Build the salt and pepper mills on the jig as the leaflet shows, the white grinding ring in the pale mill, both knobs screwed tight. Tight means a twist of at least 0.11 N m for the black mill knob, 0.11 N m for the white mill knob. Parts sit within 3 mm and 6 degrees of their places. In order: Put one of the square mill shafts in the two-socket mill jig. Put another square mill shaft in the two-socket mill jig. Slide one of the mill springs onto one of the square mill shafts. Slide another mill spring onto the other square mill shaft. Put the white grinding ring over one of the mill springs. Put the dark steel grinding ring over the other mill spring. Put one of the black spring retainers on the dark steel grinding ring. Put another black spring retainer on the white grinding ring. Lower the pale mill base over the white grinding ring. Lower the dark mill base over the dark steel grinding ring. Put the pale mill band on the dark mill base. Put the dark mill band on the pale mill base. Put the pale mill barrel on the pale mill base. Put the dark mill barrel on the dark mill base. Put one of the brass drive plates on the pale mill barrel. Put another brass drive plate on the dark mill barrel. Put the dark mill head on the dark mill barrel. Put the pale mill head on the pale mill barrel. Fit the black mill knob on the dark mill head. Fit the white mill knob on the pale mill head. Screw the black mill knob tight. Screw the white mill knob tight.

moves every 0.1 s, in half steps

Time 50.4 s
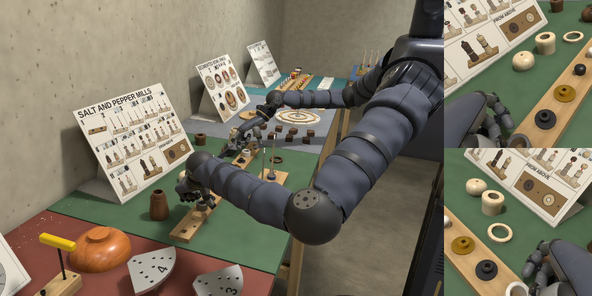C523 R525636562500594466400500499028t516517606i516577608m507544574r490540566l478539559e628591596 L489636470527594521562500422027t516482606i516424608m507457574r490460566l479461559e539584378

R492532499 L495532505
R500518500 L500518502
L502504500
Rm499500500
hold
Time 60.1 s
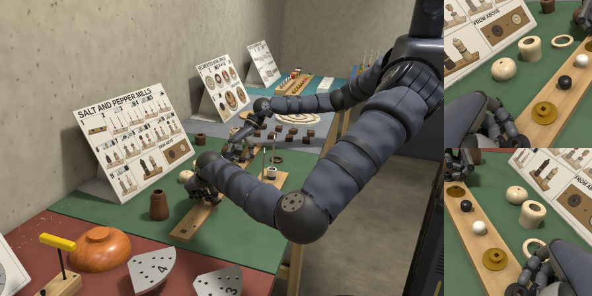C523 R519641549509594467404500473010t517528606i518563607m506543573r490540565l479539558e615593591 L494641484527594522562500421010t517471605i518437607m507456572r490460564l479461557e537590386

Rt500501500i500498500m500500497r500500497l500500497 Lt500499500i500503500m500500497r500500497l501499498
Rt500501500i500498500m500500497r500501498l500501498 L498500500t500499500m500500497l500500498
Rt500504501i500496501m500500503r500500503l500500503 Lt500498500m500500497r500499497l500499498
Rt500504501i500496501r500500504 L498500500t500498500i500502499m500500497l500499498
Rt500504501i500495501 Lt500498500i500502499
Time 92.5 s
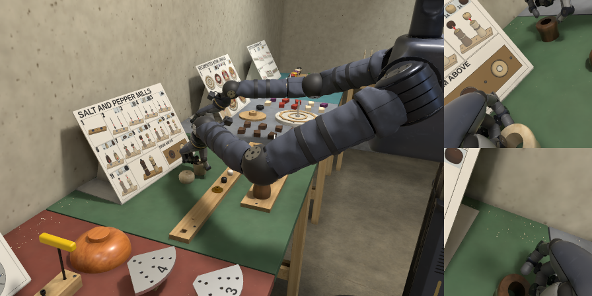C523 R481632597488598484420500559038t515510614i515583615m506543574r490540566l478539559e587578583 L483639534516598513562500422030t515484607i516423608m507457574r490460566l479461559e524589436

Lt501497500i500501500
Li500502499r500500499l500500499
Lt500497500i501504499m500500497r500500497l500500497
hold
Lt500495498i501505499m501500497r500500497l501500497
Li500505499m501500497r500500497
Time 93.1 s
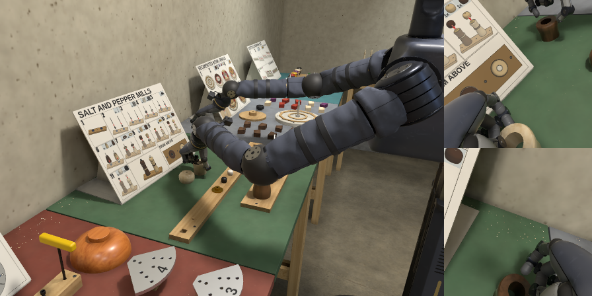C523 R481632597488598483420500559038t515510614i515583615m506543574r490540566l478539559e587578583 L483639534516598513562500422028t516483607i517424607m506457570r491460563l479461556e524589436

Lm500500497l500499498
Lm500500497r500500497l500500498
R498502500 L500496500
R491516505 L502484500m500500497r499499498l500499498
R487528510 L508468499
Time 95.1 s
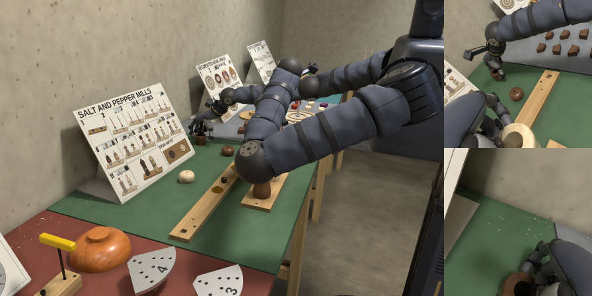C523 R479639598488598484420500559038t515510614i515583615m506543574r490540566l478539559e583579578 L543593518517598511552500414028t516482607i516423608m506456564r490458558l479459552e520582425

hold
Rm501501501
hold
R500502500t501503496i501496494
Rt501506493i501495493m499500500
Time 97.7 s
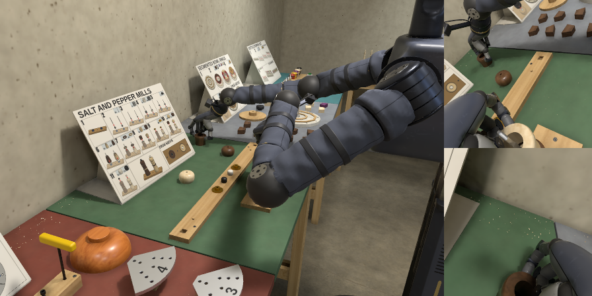C523 R479639598488598484420500559029t516517607i517576608m507544565r490542557l478541552e582578578 L543616519518598510552500414028t515483607i516424608m506456564r490458557l479459552e526592418

L500520500
L500512498
hold
L500502500
hold
R500498500 Lt501497499i501504499
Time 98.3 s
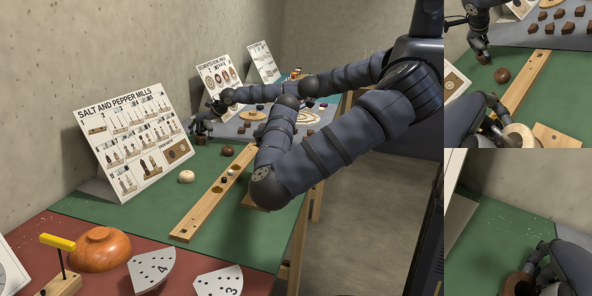C523 R479639598488598484420500559029t516517607i517576608m507544565r490542557l478541552e582578578 L543618519518598511552500414028t515483607i516424607m506456564r490458557l479459552e527593417

R500486498 Lt500499500i500501500
R505472495 Lt500501500i500499500
R524464473 Lt499502501i499498501
R547464450 L502500500t499504502i499497503
R560460431 L496486497t498505504i499496505
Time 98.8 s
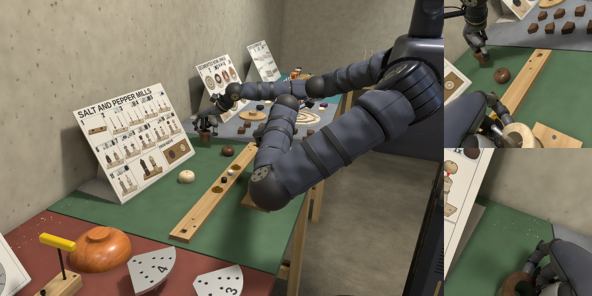C523 R485631591488598484420500560029t516517607i517576608m507544565r490542557l478541552e590580585 L543618518518598510552500414033t515486609i515420610m506456564r490458557l479459552e527593417

R565456424e559506542 L489470492t499506506i499496506m500499504r500501504l500501502
R563456420498500500500e550500535 L474464484t500503505i500497504m500500506l501502503
R564456418e539500525 L463468477m500500506l500501505
R562456417e530500516 L458458466m500501505r500500502
R560454417e519498511 L457442456m500501504r500500502l500500503
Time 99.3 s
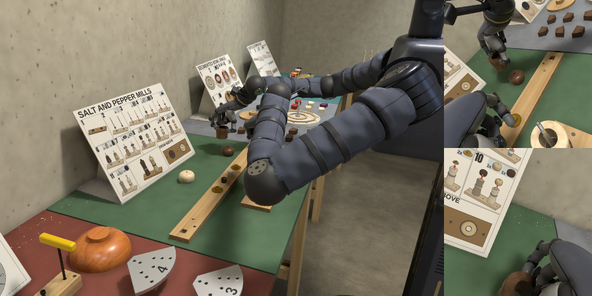C523 R503619570487598484420499560029t516517607i517576608m507544565r490542557l478541552e603581593 L535607512518598511552500414039t515490614i515417615m506456572r490459562l478461557e524587412

R558454415498496498500e511498508 L449442443r500500502
R556456413498492498500e503498504 L440452433r500500502
R552456412500482498500e498494502 L435460427r500500502l500500501
R548454410500474498500e496492501 L433466424
R545454409498468498500e488490498 L433470424r500501501
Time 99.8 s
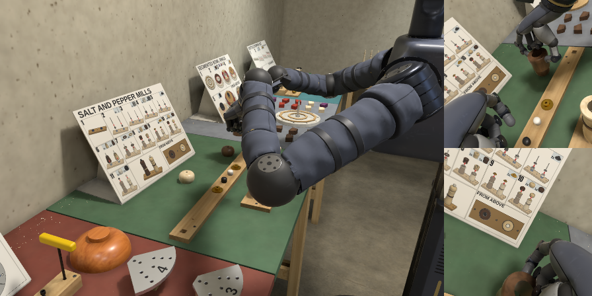C523 R517607546490598482412499548029t516517607i517576608m507544565r490542557l478541552e605580594 L518595493518598511552500414038t515490614i515417615m506457574r490459565l478461559e524576393

R543452407498468500500e478488495 L433472424r500501501
R537454404500468500500 L431476424
R531454403500468498500 L433476426
R525456402500468498500 L447482440
R520456400498468500500 L463488459
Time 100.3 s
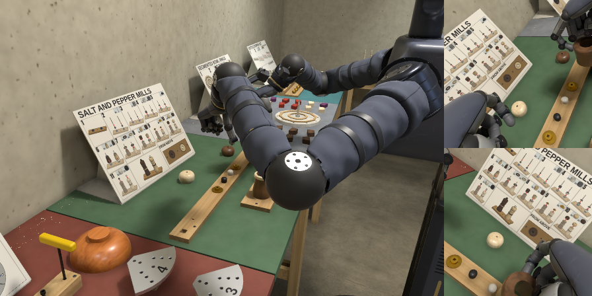C523 R526596523495598480403499523029t516517607i517576608m507544565r490542557l478541552e595577590 L503589476518598511552500414038t515490614i515417615m506457574r490460566l478461559e530567377

R518460397498468500500 L481494479
R516464397500468500500 L495498493
R516476397500468498500
R516490399500470500500e448492449
R512512425498476500500
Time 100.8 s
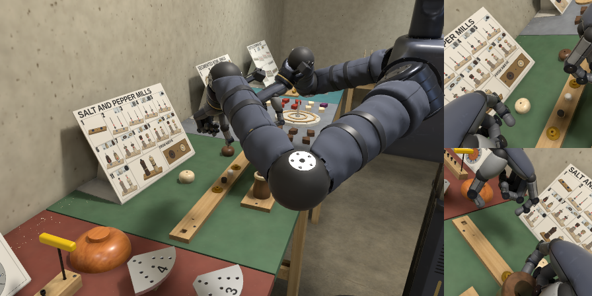C523 R531589495501598480400500493029t516517607i517576608m507544565r490542557l478541552e579575577 L501589473518598511552500414038t515490614i515417615m506457574r490460566l478461559e531566376

R507528461498484500500
R504524486498492500500
hold
hold
hold
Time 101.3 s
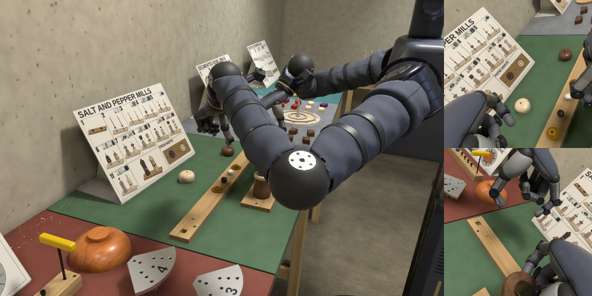C523 R532593489503598479401500486029t516517607i517576608m507544565r490542557l478541552e579577574 L501589473518598511552500414038t515490614i515417615m506457574r490460566l478461559e531566376

R500514500502500502500
R500530502
R500548502
R500562502
R500572500
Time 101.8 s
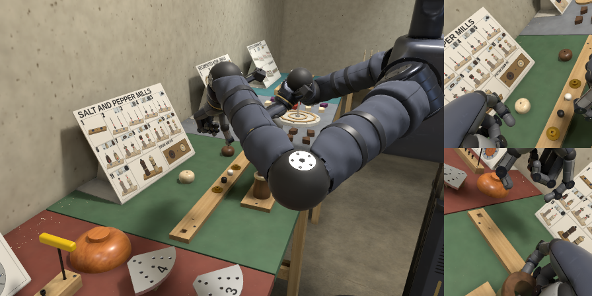C523 R532604490502598480401499485029t516517607i517576608m507544565r490542557l478541552e582582575 L501589473518598511552500414038t515490614i515417615m506457574r490460566l478461559e531566376

R500572500
R502556500
R502538500
R500524500e508504503
R500520500
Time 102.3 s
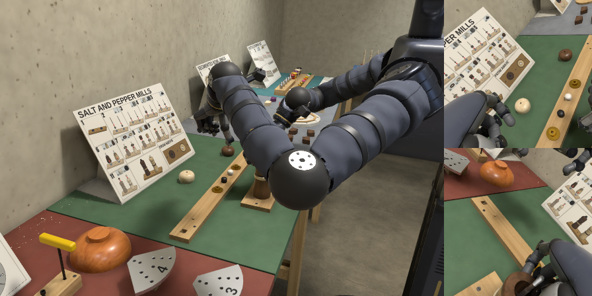C523 R532617490502598480401499486029t516517607i517576608m507544565r490542557l478541552e587589575 L501589473518598511552500414038t515490614i515417615m506457574r490460566l478461559e531566376

hold
R500504500
Rt501505499i500495499
hold
Rt501504499i500496499 L500502502t501497496i501504494
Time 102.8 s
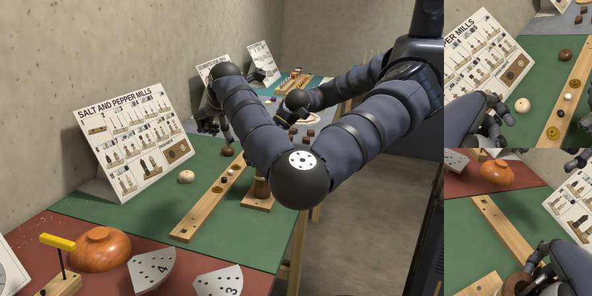C523 R532617490502598480401499486029t516517607i516576608m507544565r490542557l478541552e588589575 L501589473518598511552500414038t515490614i515417615m506457574r490460566l478461559e531566376

Rt500501500i500499500 L499516508500502500500t502488492i502512493
Rt499499500i500501500 L500534516500504502500i501512495
Rt499498500i500502500 L498556528500506502500t501491496i501510498
R502498502t499496502i500503502 L497576536500506502500t501492499
R499484508t499495505i500504505 L499586540500506502500t500500499i500501499
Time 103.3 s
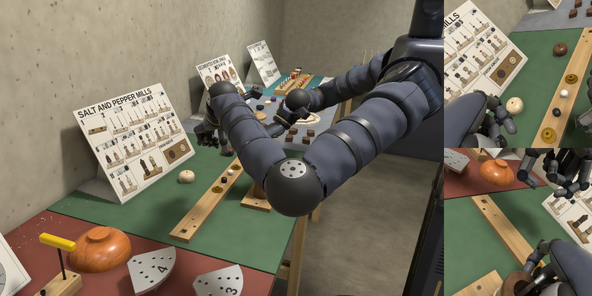C523 R532617490502598480401499486034t516514609i516580609m507544565r490542557l478541552e588589576 L500603479517598509548500412016t517475607i517432608m506457574r490460566l478461559e530572380

R498468518t499496506i499505507m500499504r500498503l500500502 L499586540500508502500t500501499i501503499m500500498r500500498l501500499
R494466531500498500500i499503505m500500506r500497504l500499503 L499586540500508502500t500499500i500502500m500500501r500500501l501500500
R488476547502496500500t500499502m500499507r500499506 L499586540500506502500m500500501r500500501
R464502556502492500500m500500505l500499502 L499586540499506504500t501496501l500500501
R440530558500488500500m500500503r500501503l501498503 L499580538499506504500t500499499i500503499m500500499r500500499l500500499e499532536
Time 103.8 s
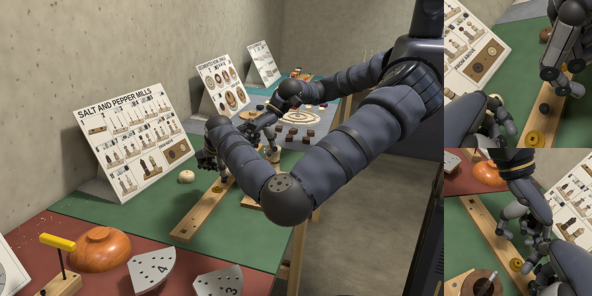C523 R526613501503598481402499481038t515510614i515584615m507543573r490540564l478540555e590584582 L500626490516598507542500409013t517473607i517434607m506457574r490460566l479461559e530584389

R434546568500486500500m500500502r500500502l501499503 L498562530500504502500t500499500i500501500m499500500r499500500l500500501
R441550577502484500500r500500502 L497540520500502502500t500499499i500502499m500500499l500500499
R458552585502484500500l500500502 L501520508t500499501i500499501m500500501r500500501l500500501
R475550594502486500500
R493550596502486500500 L502500500500500500500
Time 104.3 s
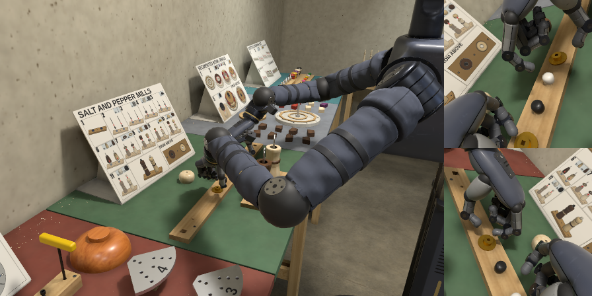C523 R515625521506598483405500468038t515510614i515584615m507543574r490541566l479539559e597582588 L499634494516599507540500408012t517472607i518434608m506457574r490460566l479461560e530587394

R506546592500486502500 L500500500
R512536572500488500500e539492527
R513524550e526492520
R509510525502498500500
hold
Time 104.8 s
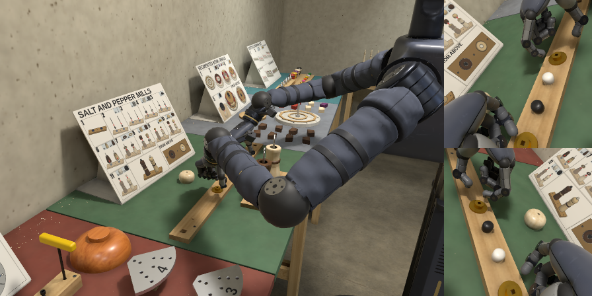C523 R517634538507598484408500461038t515510614i515584615m507543574r490541566l478539559e605581594 L499634494516598507540500408012t517472607i518434608m506457574r490460567l479461560e530588394

hold
R500500500500500500500
hold
R500502500t500503496i501496494 L500502502
R496508497t502512492i502488492 L497516510
R493516495t502512493i502489494 L496530516
R489520494t501509496i501490498 L496534514
